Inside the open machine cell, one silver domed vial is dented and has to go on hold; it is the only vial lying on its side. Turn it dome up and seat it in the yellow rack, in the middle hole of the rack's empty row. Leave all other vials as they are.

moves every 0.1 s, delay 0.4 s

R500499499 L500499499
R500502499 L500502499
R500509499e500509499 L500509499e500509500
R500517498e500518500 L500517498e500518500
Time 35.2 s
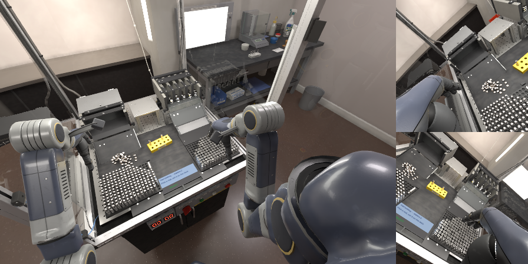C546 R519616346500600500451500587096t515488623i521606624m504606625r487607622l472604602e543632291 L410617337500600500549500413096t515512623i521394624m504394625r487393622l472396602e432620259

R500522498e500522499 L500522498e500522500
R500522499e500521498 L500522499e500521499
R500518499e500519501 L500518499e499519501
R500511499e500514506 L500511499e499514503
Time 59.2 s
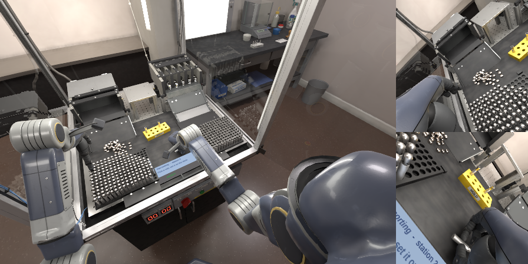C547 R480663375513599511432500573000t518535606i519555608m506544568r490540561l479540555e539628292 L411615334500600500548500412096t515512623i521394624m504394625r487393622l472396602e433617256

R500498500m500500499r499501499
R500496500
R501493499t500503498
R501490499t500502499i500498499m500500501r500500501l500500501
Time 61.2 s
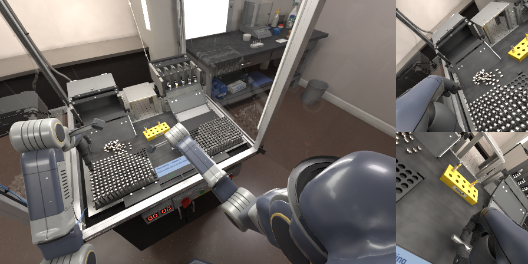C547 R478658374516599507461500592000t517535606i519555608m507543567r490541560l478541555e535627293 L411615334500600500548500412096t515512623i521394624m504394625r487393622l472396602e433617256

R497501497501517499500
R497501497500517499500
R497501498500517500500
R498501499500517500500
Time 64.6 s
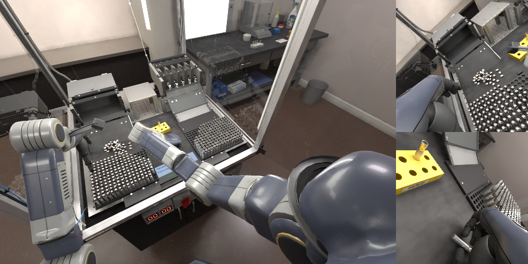C547 R473663371514598489566500575011t517529607i517566608m506543569r490541562l478540557e508611305 L411615334500600500548500412096t515512623i521394624m504394625r487393622l472396602e433617256

R500498499r500500501
Ri500498501
R501496499i500497501
R501494499i500497500
R501491500
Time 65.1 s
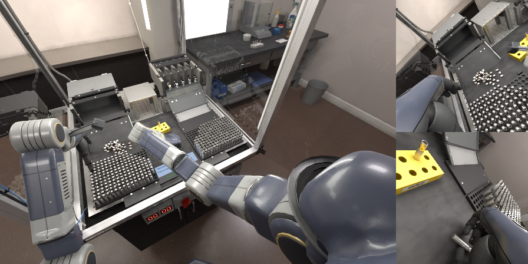C547 R474663371514598489566500575012t517529607i517568607m506543574r490540565l478539560e508611305 L411615334500600500548500412096t515512623i521394624m504394625r487393622l472396602e433617256

R501488500
R501489499500498500500
R500493499500493500500
R500496499500488500500
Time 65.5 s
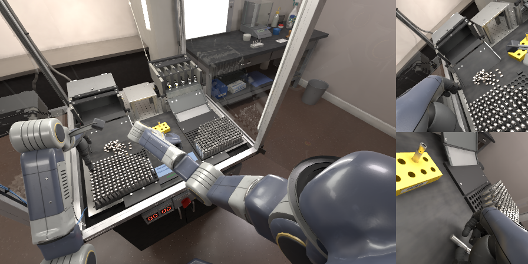C547 R473662371514598489566500575010t517529607i517565608m506543574r490540566l478539560e509611305 L411615334500600500548500412096t515512623i521394624m504394625r487393622l472396602e433617256

R501497499500483500500
R500496499500478500500
R500495499500473500500
R500495498500469500500
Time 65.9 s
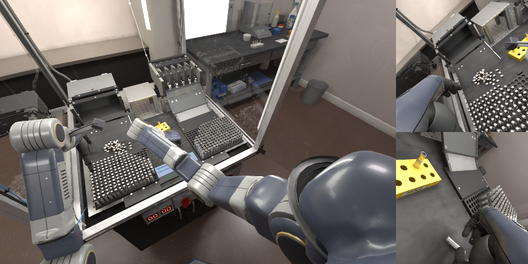C547 R473658372514598490560500580010t517529607i517565608m506543574r490540566l478539560e510612304 L411615334500600500548500412096t515512623i521394624m504394625r487393622l472396602e433617256

R501496499500468500500e526514492
R500497499500469500500
R500497499500469500500
R500497499500469500500
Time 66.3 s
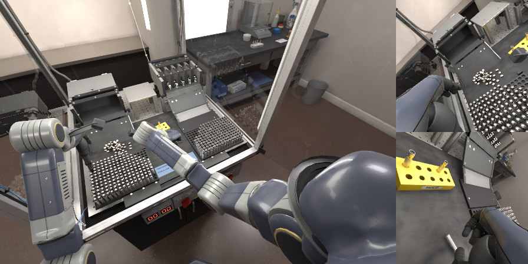C547 R473656372517598495527500596010t517529607i517565608m506543574r490540566l478539560e517618301 L411615334500600500548500412096t515512623i521394624m504394625r487393622l472396602e433617256

R501497500501469499500
R501498500501469499500
R500499499500468500500
R500499500500468500500
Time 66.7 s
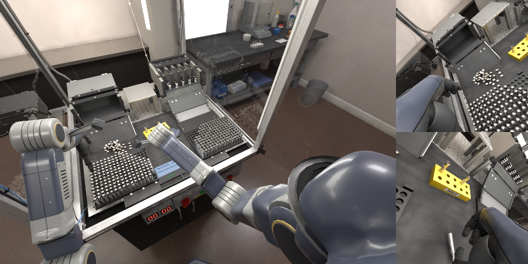C547 R473655372518598504479500598010t517529607i517565608m506543574r490540566l478539560e528624297 L411615334500600500548500412096t515512623i521394624m504394625r487393622l472396602e433617256

R501499500500469500500
R501499500500469500500
R501500500500468500500
R501500500500468500500
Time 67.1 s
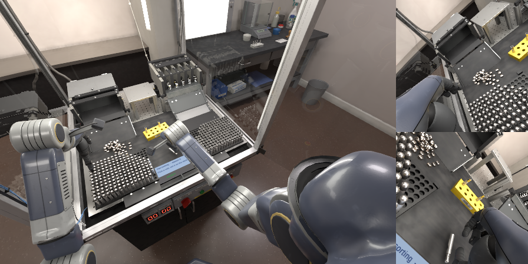C547 R473654372515598512436500577010t517529607i517565608m507543574r490540566l478539560e534627294 L411615334500600500548500412096t515512623i521394624m504394625r487393622l472396602e433617256

R501500500501469500500
R501501500501469500500
R501501500500468500500
R501501500500468500500
